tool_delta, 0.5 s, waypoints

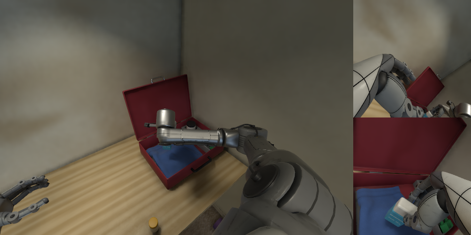R -46 565 597, 0 100 0, 13 0 99, 21, tips 16 32 134, 24 69 135, 6 69 136, -11 63 132. L -398 430 228, 80 0 61, 61 3 -80, 59, tips 12 -13 134, 25 -88 136, 7 -88 135, -11 -89 132. Base. Head -41 36. Camera 1599, 0 58 81, 100 0 0

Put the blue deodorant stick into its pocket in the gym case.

R387667504499500559485t498519494i499488496m500492497 L500500500500500500501t500500500i500500500r500500500 B500500500 E500500
